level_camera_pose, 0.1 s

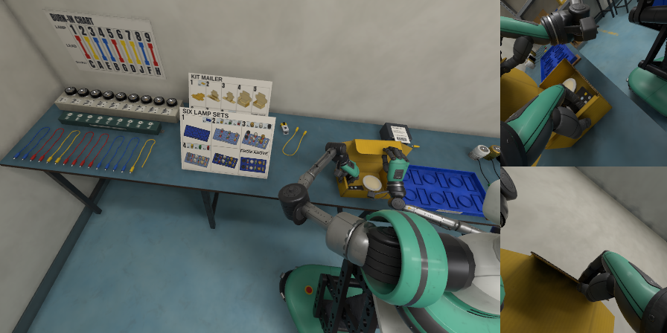R 608 735 615, 1 16 99, 0 -99 16, 0, tips 14 39 124, 17 52 124, 2 54 125, -13 52 121, -27 50 109. L 477 894 556, 0 100 1, -97 0 22, 3, tips 14 -35 123, 20 -54 125, 4 -52 124, -13 -49 121, -26 -50 109. Base. Camera 1746, 4 82 58, 100 -5 0
R652684404501516599500401516000t500500500i500500500m500500500r500500500l500500500 L619723389500600501403500522003t500500500i500500500m500500500r500500500l500500500 B500500500

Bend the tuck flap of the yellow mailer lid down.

R652687405500514599501401514000t504533484i502485493m503484492r501495498 L619725389500600500403500523000t497466483i499526486m501507497r501503499
